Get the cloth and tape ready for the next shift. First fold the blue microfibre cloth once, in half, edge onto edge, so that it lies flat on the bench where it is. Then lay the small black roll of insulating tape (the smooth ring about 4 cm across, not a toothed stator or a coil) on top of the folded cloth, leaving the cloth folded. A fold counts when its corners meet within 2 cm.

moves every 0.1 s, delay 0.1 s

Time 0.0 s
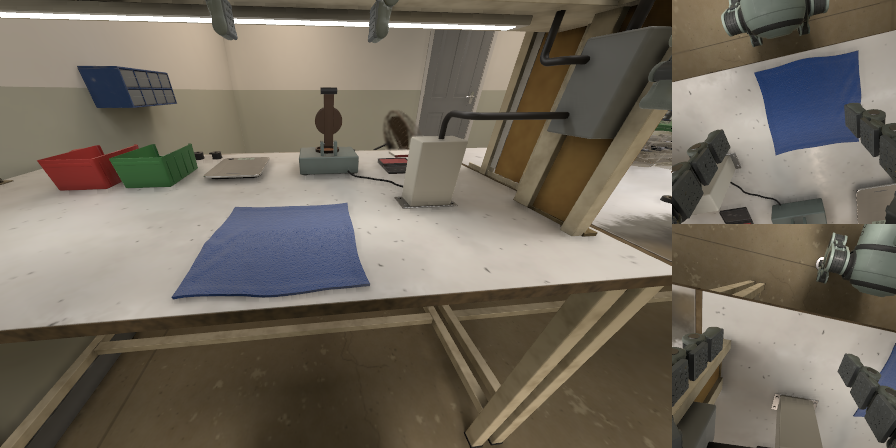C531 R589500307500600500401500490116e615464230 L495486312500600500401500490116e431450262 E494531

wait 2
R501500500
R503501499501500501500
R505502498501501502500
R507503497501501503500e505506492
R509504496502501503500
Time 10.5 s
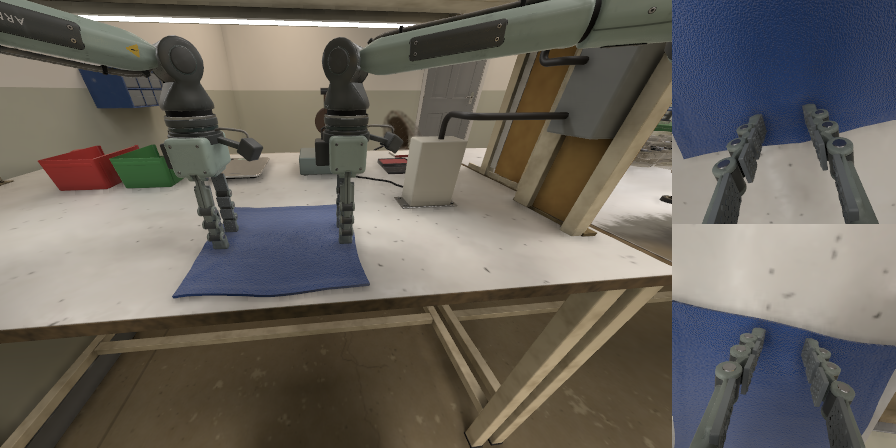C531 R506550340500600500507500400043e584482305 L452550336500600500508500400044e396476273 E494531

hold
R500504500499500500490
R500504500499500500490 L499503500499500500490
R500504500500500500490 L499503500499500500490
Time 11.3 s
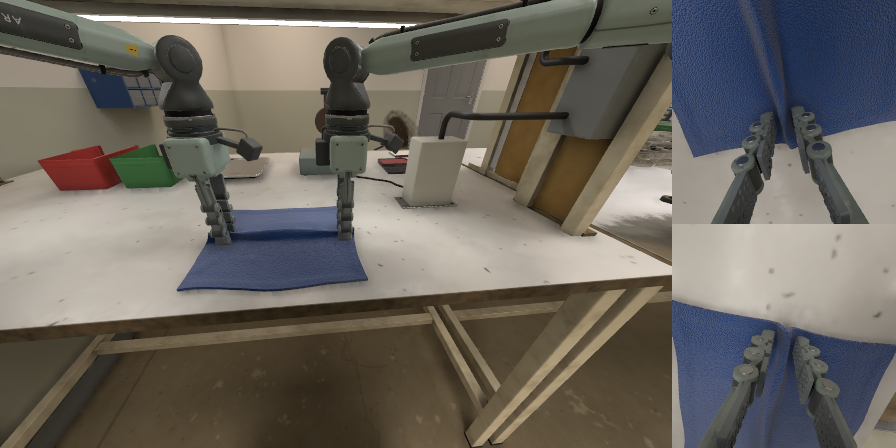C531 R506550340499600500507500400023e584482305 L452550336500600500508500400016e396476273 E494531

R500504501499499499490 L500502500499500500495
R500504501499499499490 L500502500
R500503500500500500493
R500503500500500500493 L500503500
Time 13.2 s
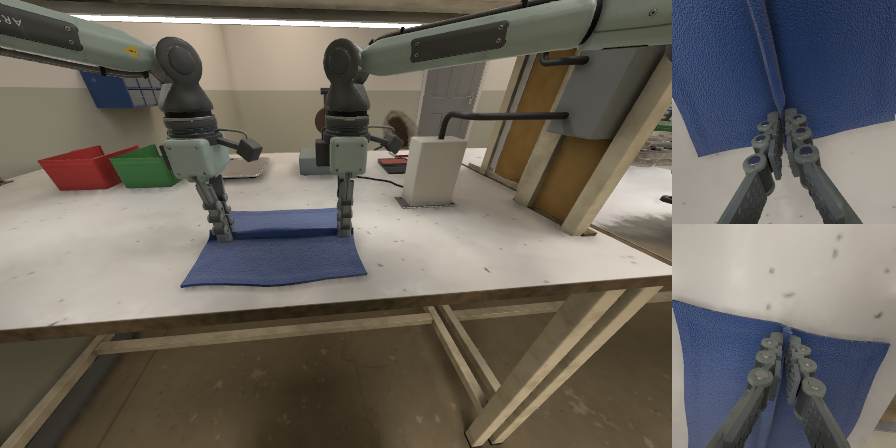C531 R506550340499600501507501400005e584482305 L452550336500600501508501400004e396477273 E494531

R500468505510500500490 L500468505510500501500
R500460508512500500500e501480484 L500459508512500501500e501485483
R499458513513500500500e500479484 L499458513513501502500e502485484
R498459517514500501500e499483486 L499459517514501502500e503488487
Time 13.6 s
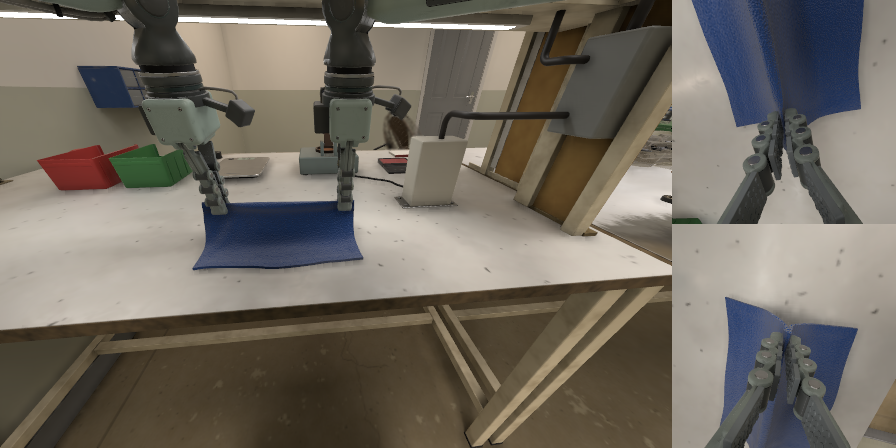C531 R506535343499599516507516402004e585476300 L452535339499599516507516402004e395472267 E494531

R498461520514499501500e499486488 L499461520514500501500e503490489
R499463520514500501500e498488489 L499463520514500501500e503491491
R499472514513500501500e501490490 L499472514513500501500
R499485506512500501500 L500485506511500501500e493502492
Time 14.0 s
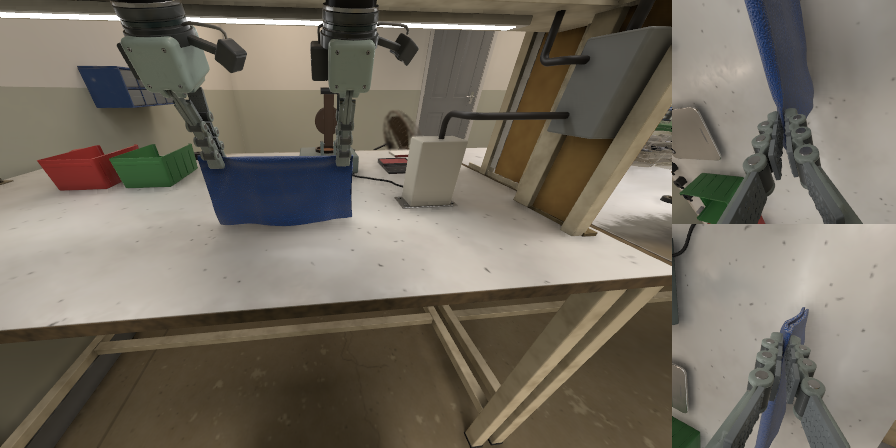C531 R505518351497593536507536407004e584469295 L452518347497593536506536407004e397467262 E494531

R500502494 L501502494507500500500e486510495
R501516483502500500500 L501516483e485510493
R502519475 L501519475500500500500
R503516471499500500500 L502517471499500500500
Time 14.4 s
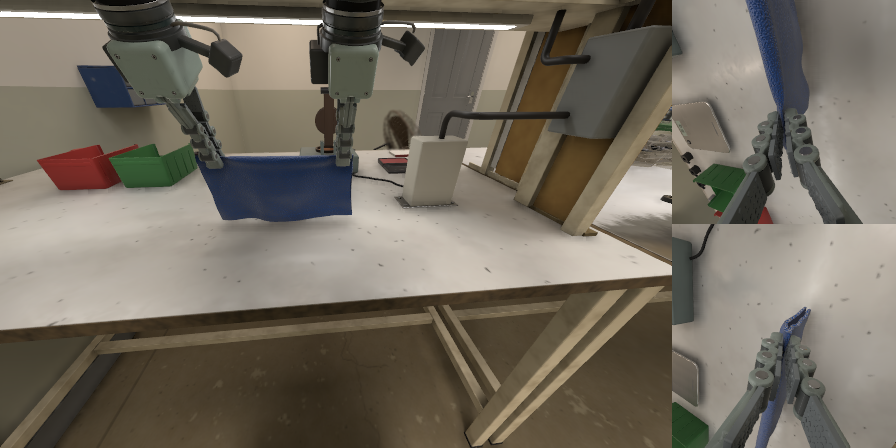C531 R505520346497590544507544410004e587468292 L452520342497590544506544410004e392470259 E494531

R503516471498500500500 L502517471498500500500
R502519472e506498495 L502519473e488509494
R502522474e504498495 L502521474e486514497
R502523474499500499500e504500497 L501523474499500500500
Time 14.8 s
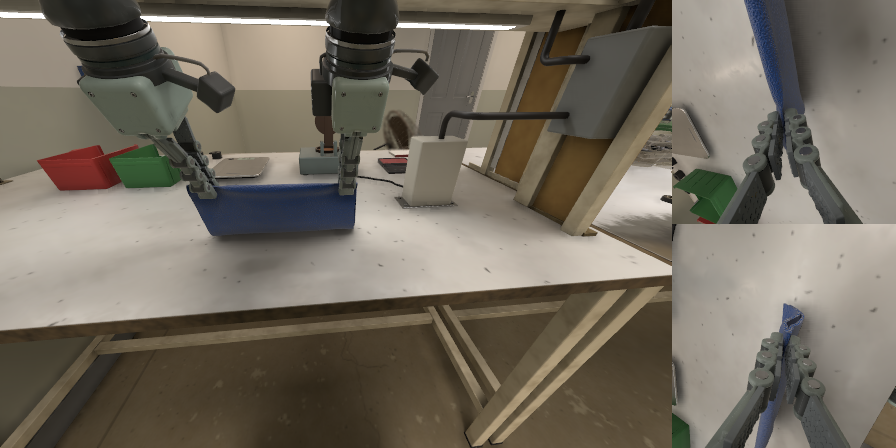C531 R506528334497590543507543410004e591468289 L453528330496591542506542410004e387473254 E494531

R502524475498500500500e503501499 L501524475
R502524475 L502525475498500500500
R502524475499500500500 L502524475
R502524476 L501524475
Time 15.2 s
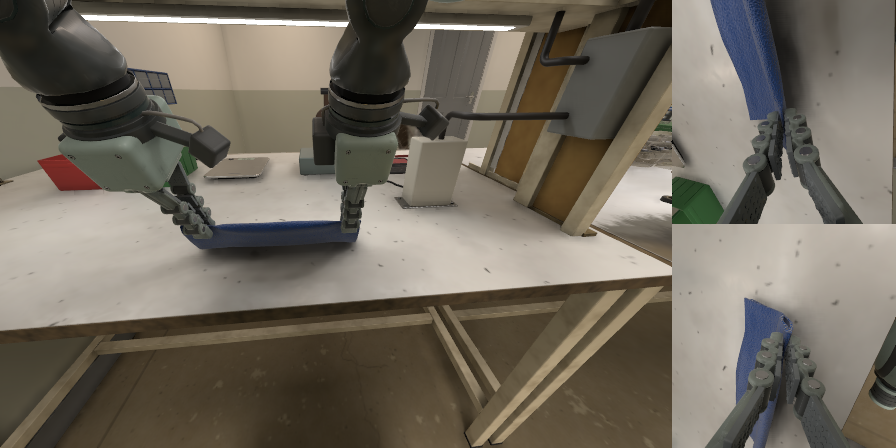C531 R507539322497591541507541409004e593468288 L454539318496591541506541409004e382477252 E494531

R502521479 L501521478
R502517483499500500500 L501516483
R501509490e497498499 L501509491499500500500
L500503497
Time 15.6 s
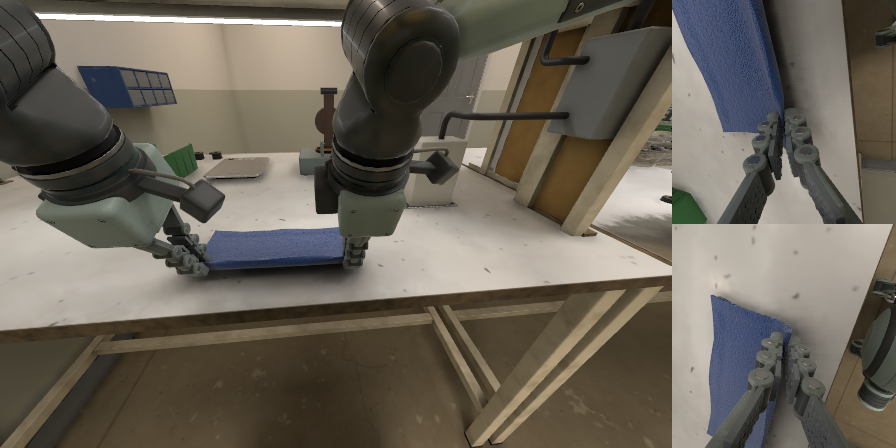C531 R508548314497591540507540409004e592468289 L454547310497591541506541409004e379480250 E494531

R500500500
hold
R500500500500500500530 L500500501500500500530
hold
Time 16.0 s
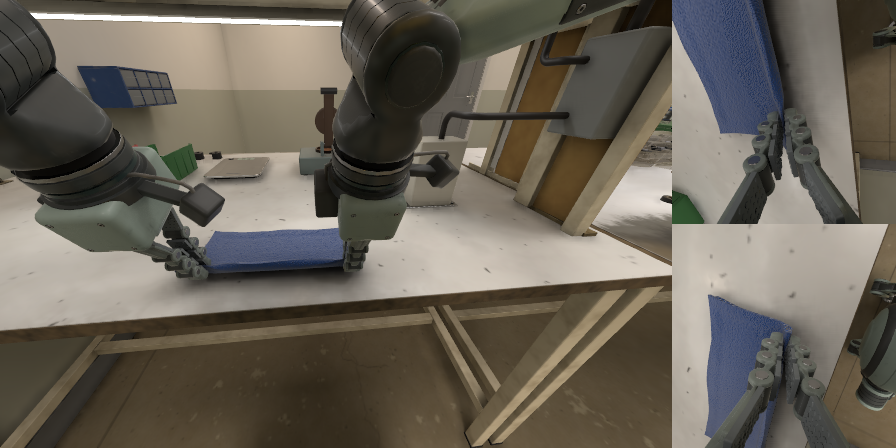C531 R508548313497592540507540409004e592468289 L454548309497592540506540409004e379480250 E494531

L500500500
hold
hold
hold
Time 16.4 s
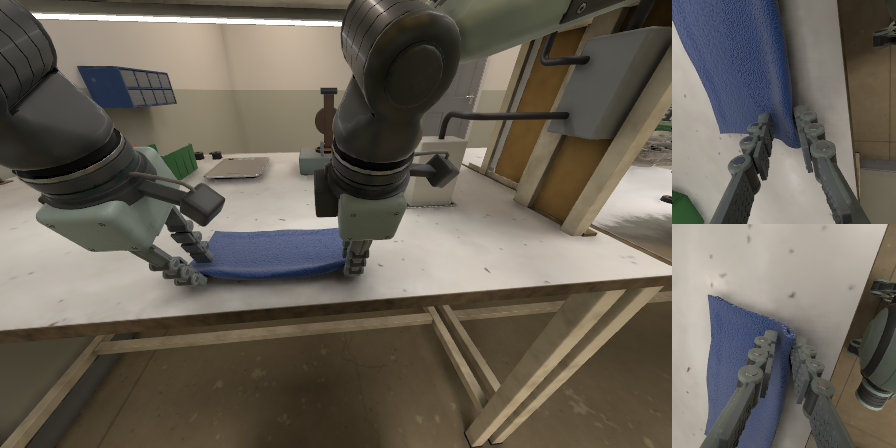C531 R508548313497592540507540409023e592468289 L454548310497592540506540409031e379480250 E494531

hold
hold
R500499500 L500499500
R501494498497500499500 L500494498497500499500
R501488496493500499500 L499488495494500499500
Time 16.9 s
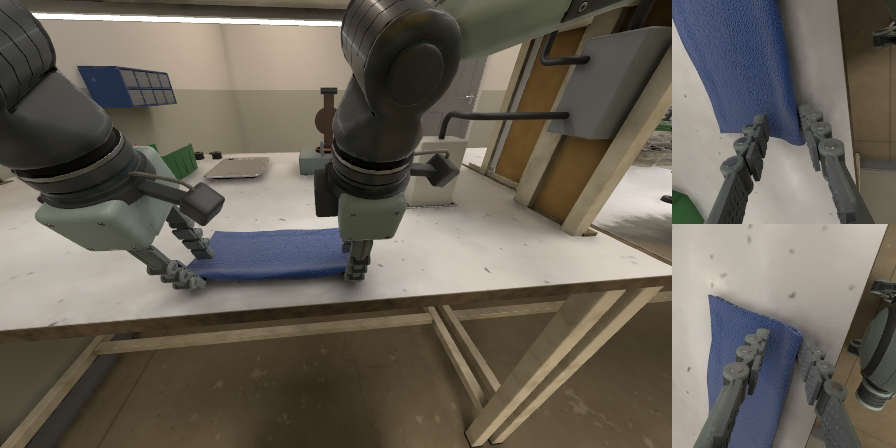C531 R508547313497592539507539408034e592468289 L454547309497592539506539408034e379480250 E494531

R502485494490500499500 L498485493490499499500
R503487492487500499500 L499487492486499499500e505494502
R503494491485500499500 L499494492485500499500e505495505
R503502492486500499500 L498501492486500499500
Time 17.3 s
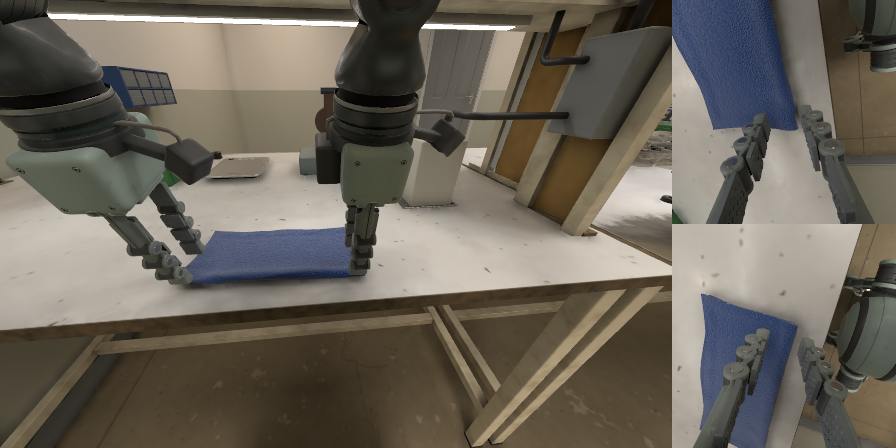C531 R509541310499597523508523403034e594469289 L454541306498597523507523403034e380479250 E494531

R502509495490500499500 L498509494490500499500
R502515498495500500500 L499515497495500500500
R501517499498500500500e499503504 L500517499498500500500
R500515499 L500516500
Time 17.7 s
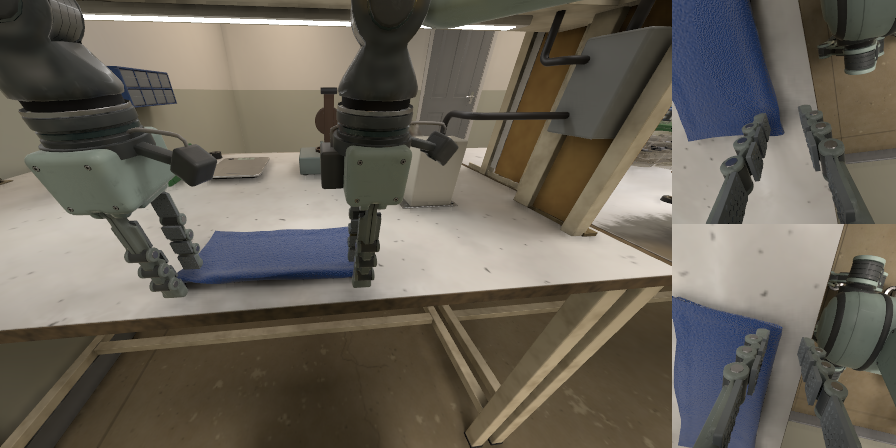C531 R510546308499599510508510401034e595473293 L453546304499599510508511401034e381480253 E494531

R500509500 L500509500
R500501500 L500501500
R501491500 L500492500
R503482502500499500503 L498483501
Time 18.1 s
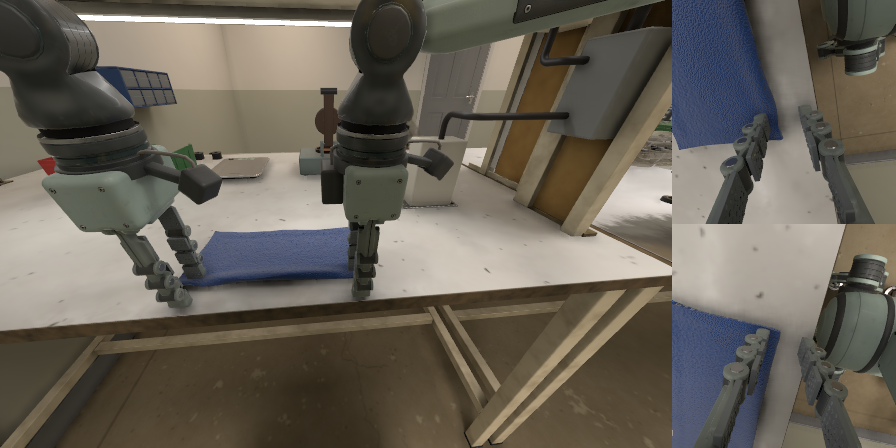C531 R510549308500600510508510401034e594474293 L453549304500599510508510401034e380481254 E494531

R512477505501495499500 L490475502e498497489
R522477508501490499509 L481472502
R529483510502487499500e528511487 L470476503
R533491511502485498505e529514486 L461482504
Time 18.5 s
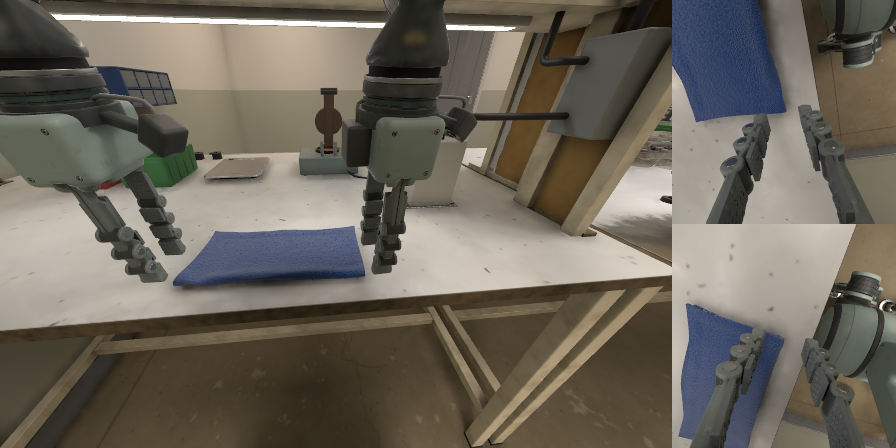C531 R517539311499599511518511402043e600475290 L447538305500599511507511401034e379481250 E494531

R534494510502484497500e528517487 L459485504
R532495510502485498500e526517488 L462486503
R525497508502488498500 L471489503
R517498505501492498500 L480493502
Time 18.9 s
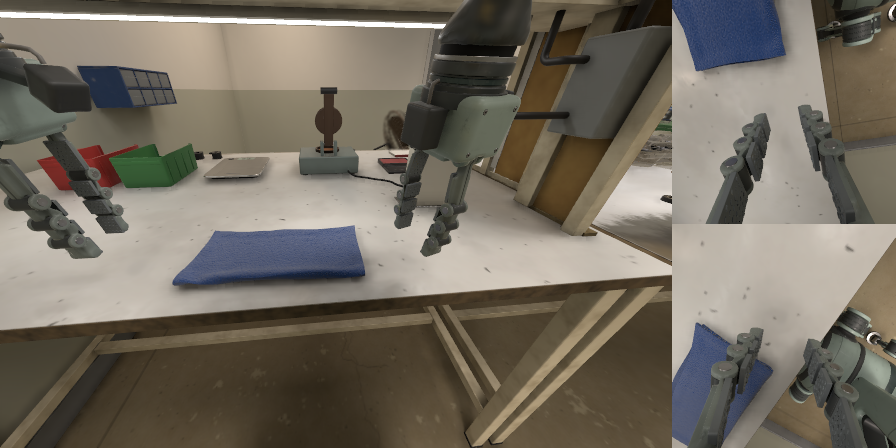C531 R532536315498599514541514410047e613482284 L430531306501599510508510401034e372489242 E494531

R509499503500496499500 L489497501
R503499501500499499503
R500500500
L500500500
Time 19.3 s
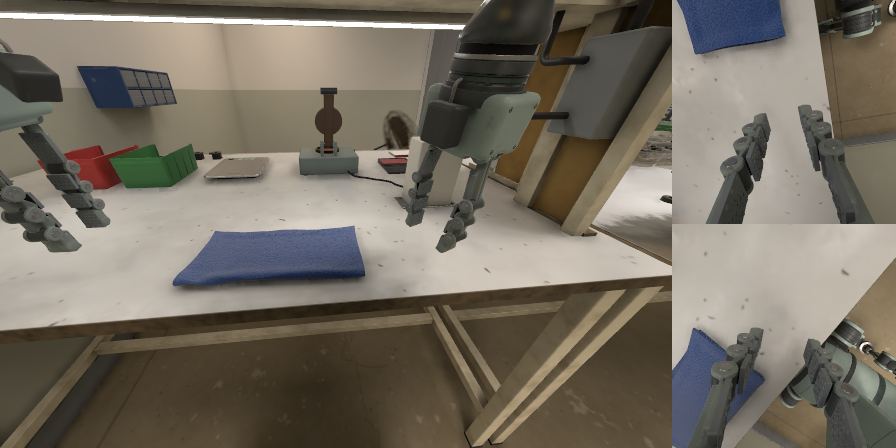C531 R535536316499599514546513412047e617485282 L426529307500599510508510401034e370491240 E494531

hold
hold
hold
hold
E492500
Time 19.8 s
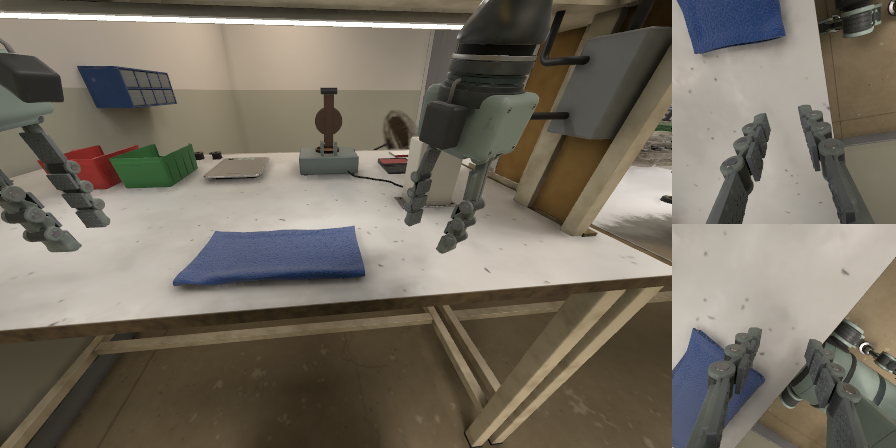C531 R535536316499599515546513412050e616485282 L426529307500599510508510401034e370491240 E494531

E468501
E439502
E418503
E417503
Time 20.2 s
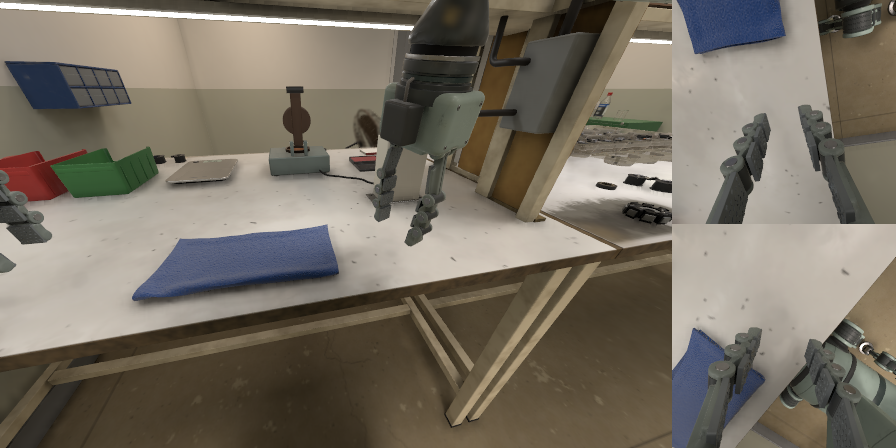C531 R520536320497599514559513420050e606485300 L414529293498599510523510403034e370491219 E485531

E438502
hold
hold
hold
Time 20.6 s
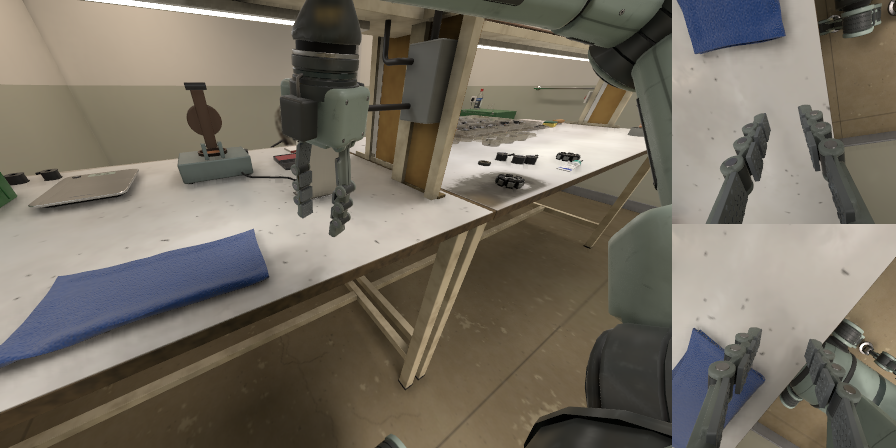C532 R496535322493599513577513438050e584484324 L400529269495599509547510412034e377491185 E470531

hold
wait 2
R501500501500499500500
R506500503501497500500
R513500505502493499500
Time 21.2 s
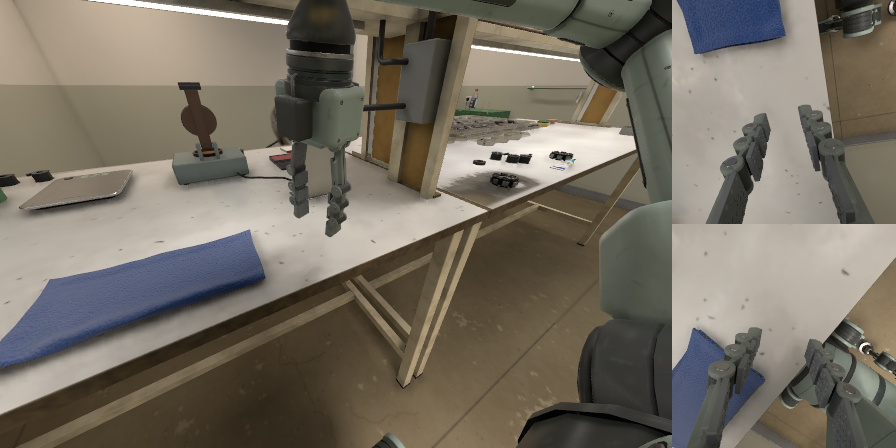C532 R496535322493599513578513439050e584485325 L400529268495599509548510413034e377491184 E470531

R521500508503489497500
R527501511504486496503
R530501512505484496500e525517492
R531501513505484496505e526518490
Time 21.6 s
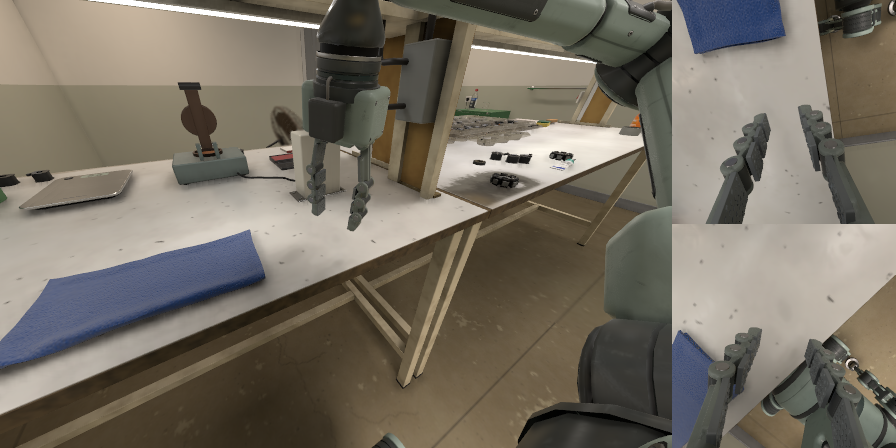C532 R504535326494598516587513453050e591490324 L400529268495599509548510413034e377491184 E470531

R532501513505484495500e526520490
R535501514505484495500e526523489
R538501516506484495500e528527486
R541501519506485494503
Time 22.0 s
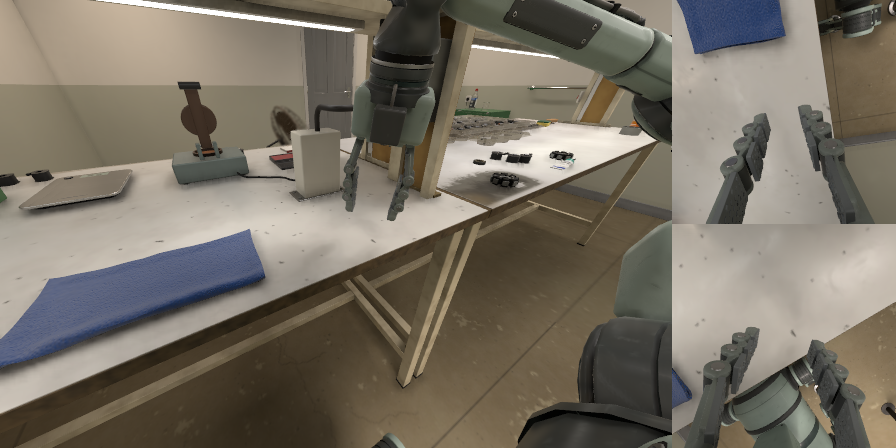C532 R519536332495597522597510478055e604500319 L400529268495599509548510413034e377491184 E470531

R544501521506487494500
R547501523507489494500
R548501524507492495500
R547500525507496495500
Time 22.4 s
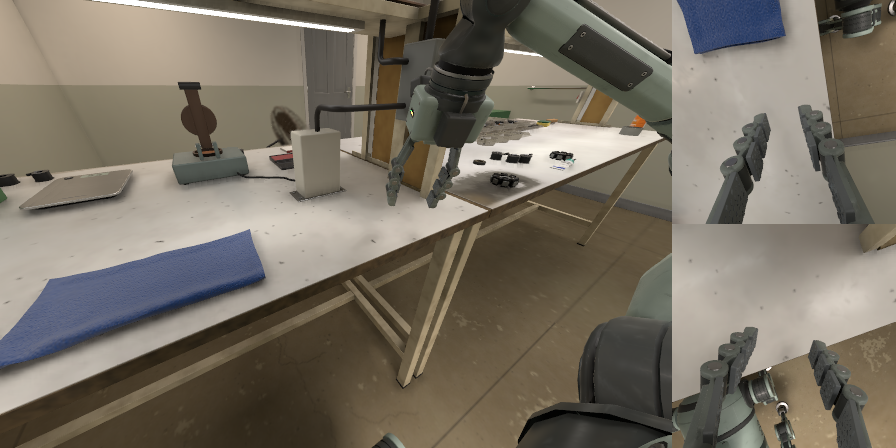C532 R538536341497595531600504500058e616515310 L400529268495599509548510413034e377491184 E470531

R546500526507500495500
R546500527508503496500
R546500527508507497500
R546500528507510497500e506522487
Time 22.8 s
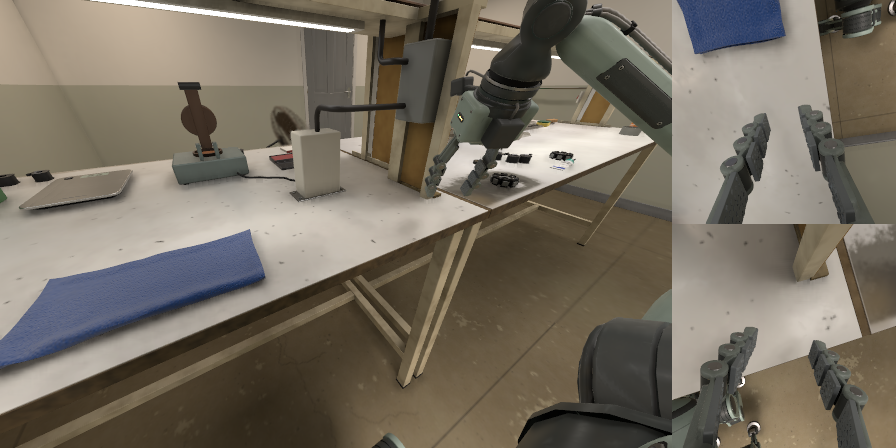C532 R559536352501591541600498502058e624529301 L400529268496599509548510413034e377491184 E470531

R545499529507511497500
R545499529508511498500
R546499528508511498500
R546499528508511498500e502512491
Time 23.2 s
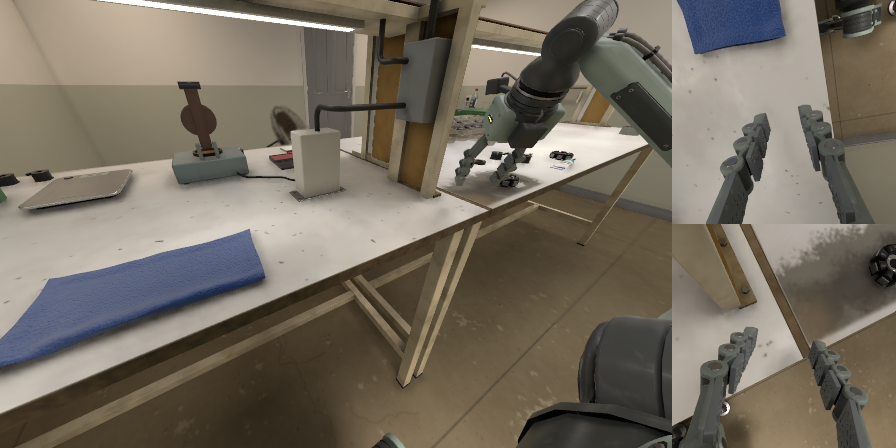C532 R580536365510587549599496487058e626537295 L400529268495599509548510413034e377491184 E470531

R545499528508511498500e501511493
R545499529508511498500e502507493
R545499529508511498500e502504494
R545499528508511498500e501504496
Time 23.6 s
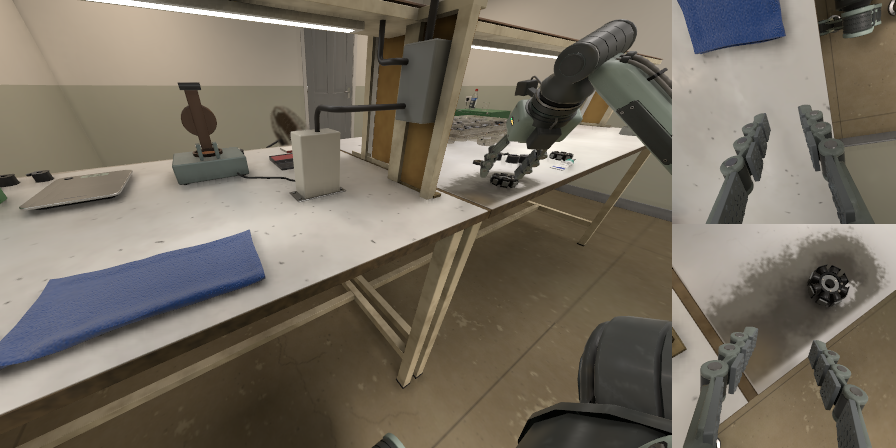C532 R600536377521581555596496471058e627542291 L400529268495599509548510413034e377491184 E470531

R546499528508511498500e500501499
R546499529508511498500
R544499531508510498500
R540498534508510498500e498494507
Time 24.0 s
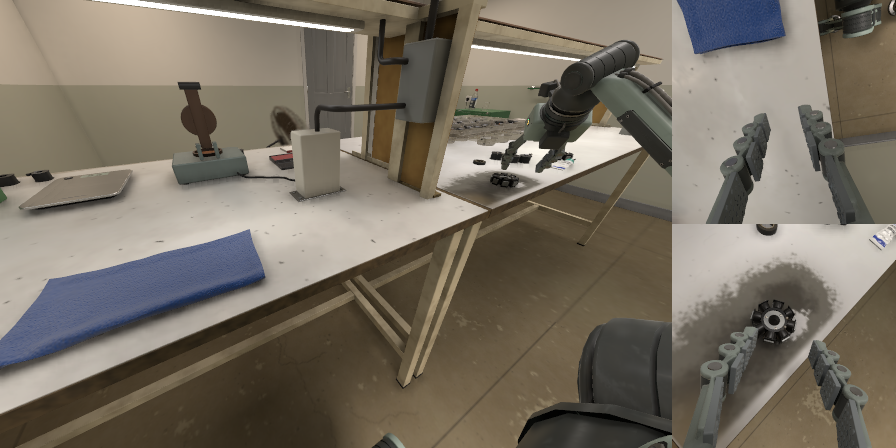C532 R621536389532574559590497456058e627542290 L400529268495599509548510413034e377491184 E470531

R532499540507509498500
R522500547506507498500
R508501551505505498500
R497501552503503499500
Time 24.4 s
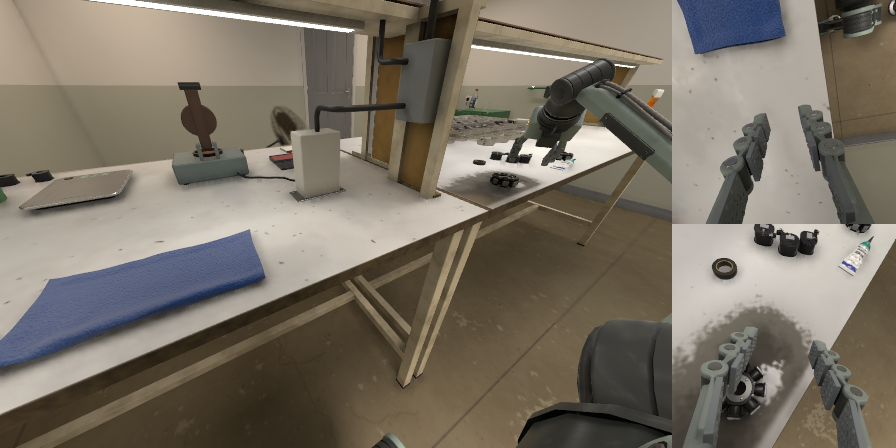C532 R635537407541568560583499444058e626535296 L400529268495599509548510413034e377491184 E470531

R490502553
R486502552
R484501551502500500500
R484501548e463473535
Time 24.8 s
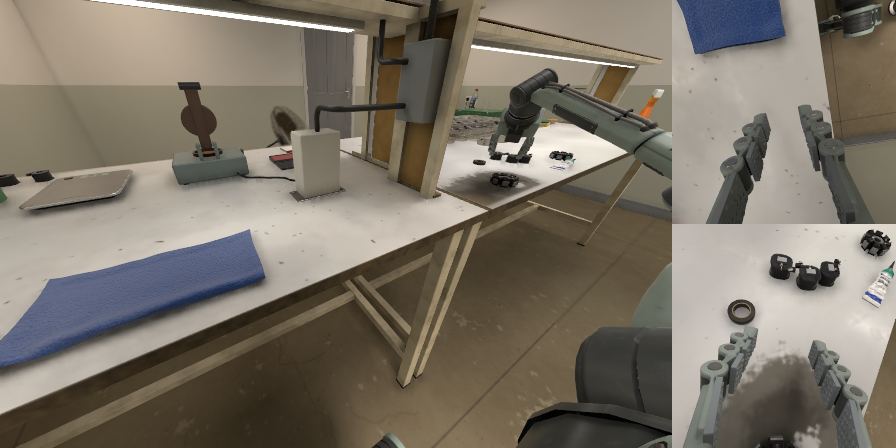C532 R633538429543567560581499442058e616520311 L400529268495599509548510413034e377491184 E470531

R487501538e466480529
R491500527
R494500515
hold
